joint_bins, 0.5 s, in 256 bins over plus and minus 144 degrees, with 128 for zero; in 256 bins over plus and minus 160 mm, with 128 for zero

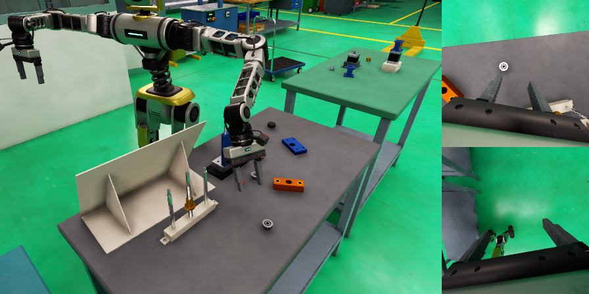R joints 109 84 -101 119 -89 89 -145, 373 -367 292, 13 0 -99, 0 -100 0, 110. L joints 94 83 -117 76 -108 51 -122, 418 651 156, 26 36 -89, 81 -59 0, 55. Torso joints 483. Base. Camera 1023 872 703, -74 -39 -55, -47 88 0

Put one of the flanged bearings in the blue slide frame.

128 128 128 128 128 128 128 255 112 117 126 106 141 112 126 127 128 128 128 128
